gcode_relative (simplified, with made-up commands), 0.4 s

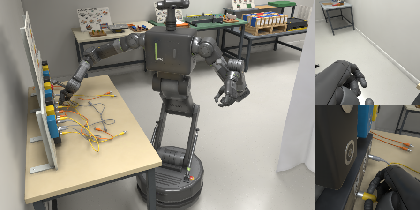R 325 -644 47, 30 -40 -86, -80 -60 0, 0, tips 15 38 105, 18 61 108, 6 45 62, -10 43 56, -22 42 51. L 363 356 236, 29 -48 -83, -86 -50 -1, 12, tips 17 -28 106, 18 -67 108, 6 -43 74, -10 -40 66, -21 -39 60. Base. Camera 1551 502 880, -82 -31 -48, -35 94 -2

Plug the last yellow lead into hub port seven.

T1 G91 G1 X1.0 Y-0.8 Z-0.9 A0.0 B0.0 C0.0 S0.0
T2 G91 G1 X0.0 Y0.0 Z0.0 A0.0 B0.0 C0.0 S11.9
